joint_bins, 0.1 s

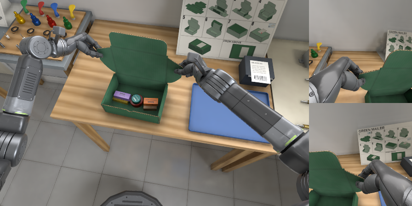R joints 97 53 -102 91 61 -31 96, 644 -214 974, 27 64 -72, 92 -40 0, 0, tips 15 37 124, 20 51 126, 4 51 124, -13 50 121, -28 50 109. L joints 66 12 -23 53 56 -63 25, 715 89 973, 0 -69 -72, -100 0 0, 0, tips 15 -38 124, 21 -50 125, 4 -53 125, -12 -47 121, -28 -49 109. Torso joints 268. Base. Camera 213 -151 1528, 46 3 -89, 4 -100 -1

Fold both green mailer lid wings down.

128 129 129 130 125 127 131 0 128 128 128 128 128 128 128 128 128 128 128 128 128 128 128 126 129 128 132 126 128 132 0 128 128 128 128 128 128 128 128 128 128 128 128 128 128 128 128 128 128 128
